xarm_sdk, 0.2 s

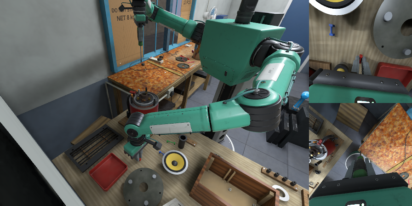R 499 -296 402, 0 0 -100, -26 -97 0, 29. L 719 177 19, 0 0 -100, 91 42 0, 8. Base. Camera 837 516 602, -39 -69 -61, -88 46 4
right.set_servo_cartesian([498.6, -296.0, 401.5, 179.7, 0.1, -14.8])
right.set_gripper_position(224)
left.set_servo_cartesian([718.9, 177.1, 19.5, -180.0, -0.1, 115.0])
left.set_gripper_position(65)
base.move(0.0, 0.0, 0.0)

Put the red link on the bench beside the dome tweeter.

right.set_servo_cartesian([498.8, -295.8, 401.7, 179.7, 0.1, -14.8])
right.set_gripper_position(0)
left.set_servo_cartesian([718.6, 177.0, 19.5, -180.0, -0.2, 114.5])
left.set_gripper_position(174)
base.move(0.0, -0.1, 0.0)
